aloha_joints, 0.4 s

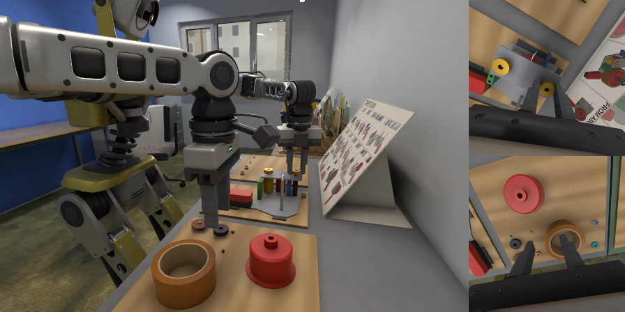R joints 95 61 -99 111 -89 85 -131, 409 -268 124, 0 0 -100, 1 -100 0, 44. L joints 82 17 -87 73 -98 88 -18, 515 62 86, 0 0 -100, 96 27 0, 25. Torso joints 380. Base. Camera 542 -583 323, -29 91 -30, 95 30 -2
[1.432, 0.289, -1.527, 1.267, -1.702, 1.539, -0.321, 0.22, 1.660, 1.070, -1.728, 1.945, -1.561, 1.483, -2.281, 0.40, 0.380, 0.000, 0.000, 0.000]

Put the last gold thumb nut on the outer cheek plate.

[1.447, 0.282, -1.560, 1.252, -1.678, 1.518, -1.283, 0.00, 1.660, 1.069, -1.728, 1.942, -1.560, 1.484, -2.282, 0.40, 0.380, 0.000, 0.000, 0.000]
